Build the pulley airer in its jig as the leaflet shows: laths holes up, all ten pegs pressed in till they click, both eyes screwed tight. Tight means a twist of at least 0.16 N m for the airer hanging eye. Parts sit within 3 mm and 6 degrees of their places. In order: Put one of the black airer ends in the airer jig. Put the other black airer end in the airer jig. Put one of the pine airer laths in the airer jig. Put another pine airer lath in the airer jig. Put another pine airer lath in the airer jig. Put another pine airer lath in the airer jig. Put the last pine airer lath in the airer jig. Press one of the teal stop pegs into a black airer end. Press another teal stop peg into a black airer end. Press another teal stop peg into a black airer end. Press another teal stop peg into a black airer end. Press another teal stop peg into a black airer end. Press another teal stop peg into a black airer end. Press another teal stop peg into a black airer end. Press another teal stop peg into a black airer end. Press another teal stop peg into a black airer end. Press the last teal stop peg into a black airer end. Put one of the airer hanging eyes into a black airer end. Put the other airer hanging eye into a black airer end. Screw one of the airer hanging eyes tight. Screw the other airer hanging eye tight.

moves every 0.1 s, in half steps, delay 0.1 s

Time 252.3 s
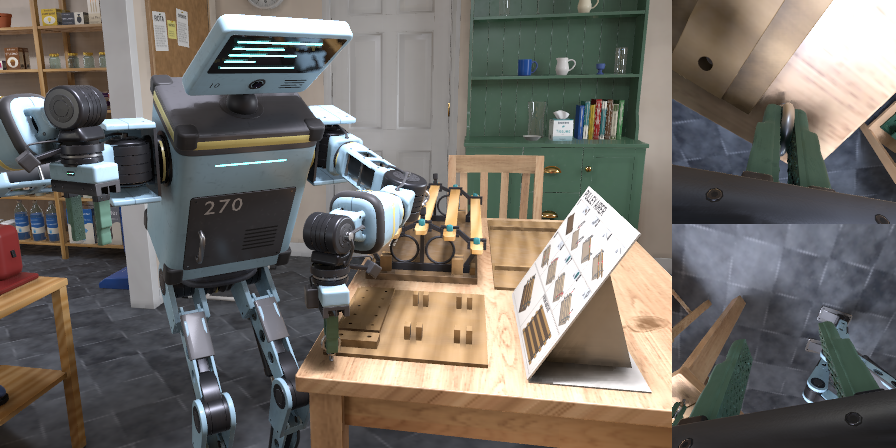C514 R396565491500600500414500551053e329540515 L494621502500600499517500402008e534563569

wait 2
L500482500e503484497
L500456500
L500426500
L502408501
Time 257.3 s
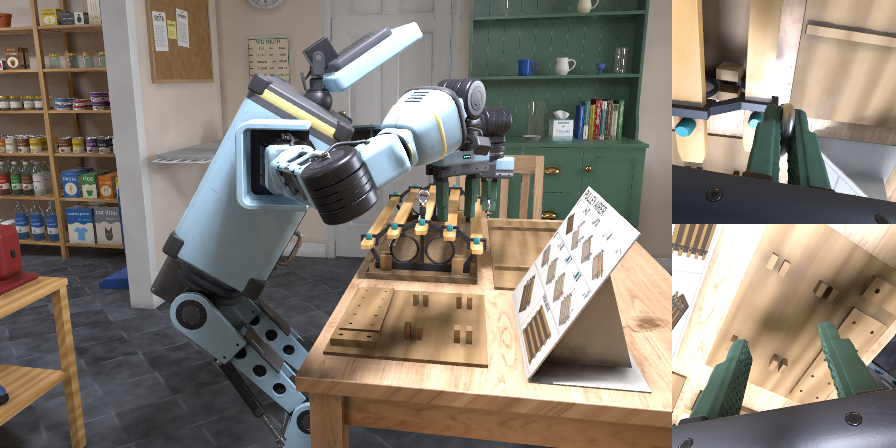C514 R554565521500600500412500452053e499540476 L593580619501600500597499474008e559541686

L491482614499442502500e483478612
L491486627500428503500e476492611
L491486627500420503500e467500609
L492488623502416501500e462490599
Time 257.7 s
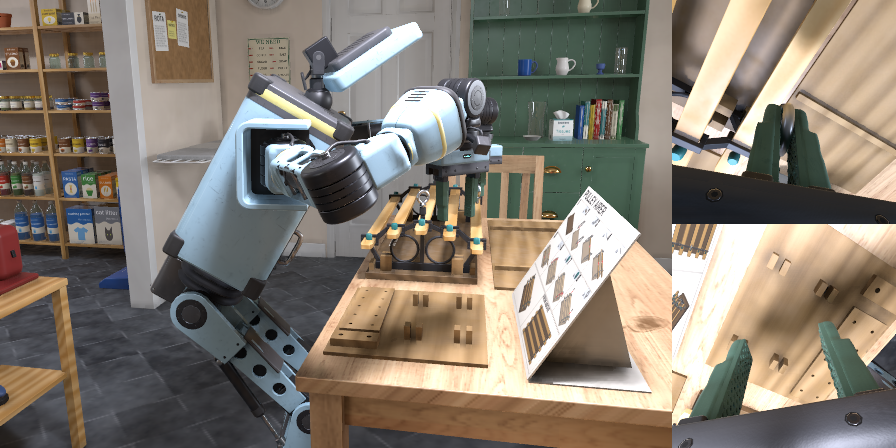C514 R554565521500600500412500452053e499540476 L592576645501600499597500525008e554538710

L492490617502416501500e456476591
L492486610500414500500e452478586
Re503506503 L492488607499414502500e452492577
L494488605500414503500e452498567
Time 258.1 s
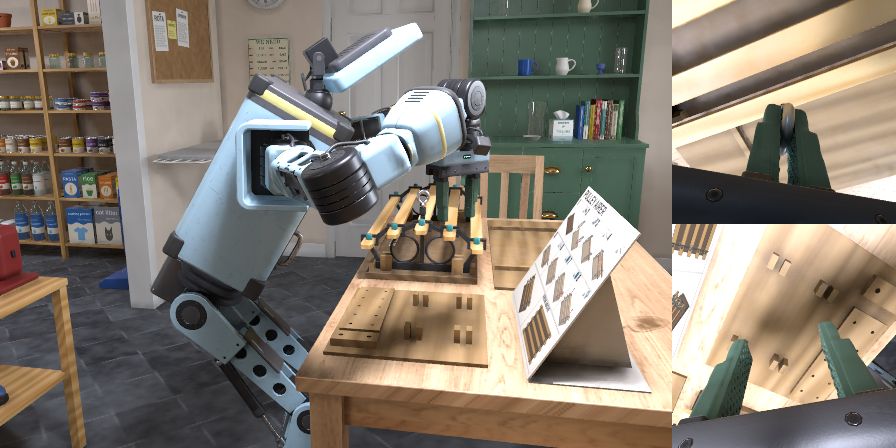C514 R554565521500600500412500452053e499541476 L590574669500600500562500579008e544535729

Re496492499 L495480604500414500500
L491490603502414501500e448500558
L492486604500414500500
L492494607502416501500
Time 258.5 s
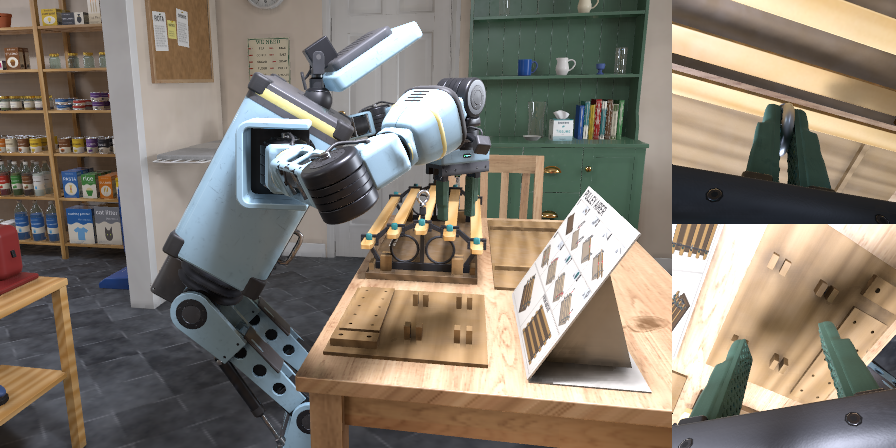C514 R554565521500600500412500452053e499540476 L588571692500600500501500600008e532535742

L492486610500414500500
L491486611500414500500
L492486617500414500500
L493488621502418501500e452496528
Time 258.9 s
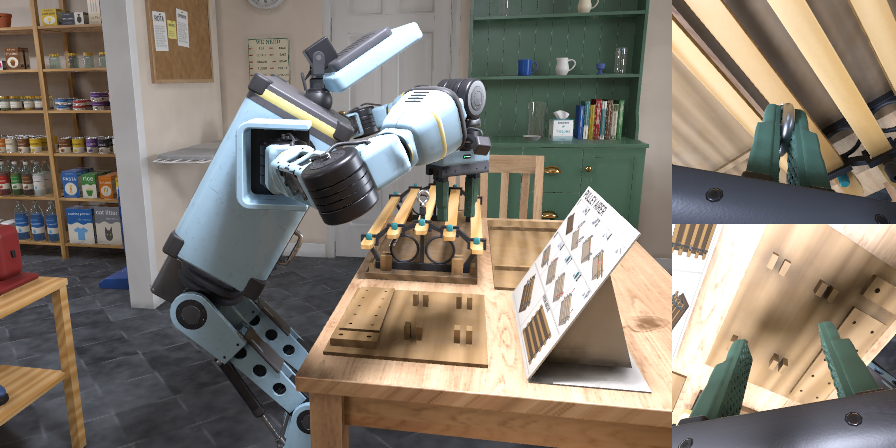C514 R554565521500600500412500452053e499540476 L587568717500600499439501580008e521535751

L493488624502420501500e458496524
L492486623501428498500e465496520
L491492614501440498500e470502516
L493502594500454500500e481502510
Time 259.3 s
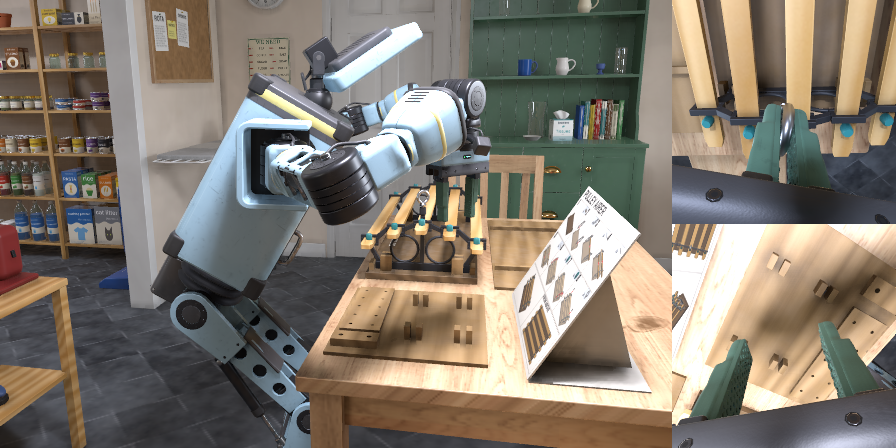C514 R554565521500600500412500452053e499540476 L585565744500600500407500536008e513535756

L496514565502470501500e486506507
L500526534503486500500e492504503
L501532511e489510506
L499520502e495508503
